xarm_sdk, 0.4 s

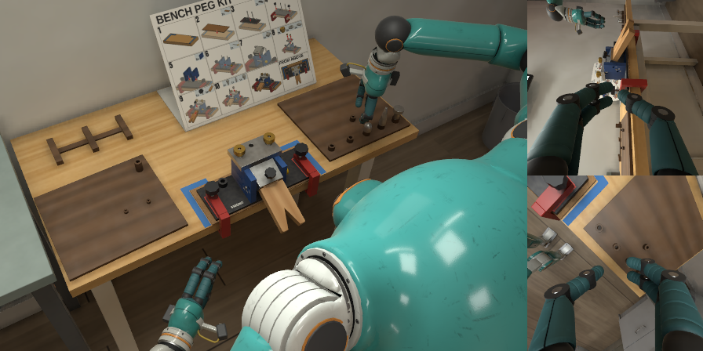R 464 -283 132, 14 -2 -99, 77 -63 13, 32, tips 0 -25 145, 12 24 147, -12 25 147. L 316 213 48, 62 -79 1, 2 0 -100, 6, tips 0 12 145, 12 -11 147, -12 -11 146. Base. Camera -166 425 934, 54 -37 -75, -53 -85 3
right.set_servo_cartesian([463.8, -283.2, 131.8, 172.8, -4.1, 51.4])
right.set_gripper_position(214)
right.move_thumb(0.0, -24.7, 145.5)
right.move_index(11.5, 23.8, 146.5)
right.move_middle(-11.5, 24.6, 147.0)
left.set_servo_cartesian([315.6, 212.6, 47.9, -89.3, 1.0, -142.0])
left.set_gripper_position(42)
left.move_thumb(0.0, 12.3, 145.4)
left.move_index(11.5, -11.2, 146.5)
left.move_middle(-11.5, -10.8, 146.5)
base.move(0.0, 0.0, 0.0)

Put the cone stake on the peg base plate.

right.set_servo_cartesian([473.6, -372.8, 106.4, 176.4, -0.3, 57.3])
right.move_thumb(0.0, -24.8, 145.4)
right.move_index(11.5, 24.3, 146.5)
right.move_middle(-11.5, 24.7, 146.9)
left.set_servo_cartesian([315.7, 212.4, 47.6, -89.3, 1.0, -141.9])
left.set_gripper_position(48)
left.move_thumb(0.0, 12.0, 145.5)
left.move_index(11.5, -11.5, 146.6)
left.move_middle(-11.5, -10.8, 146.7)
base.move(0.2, 0.0, 0.0)
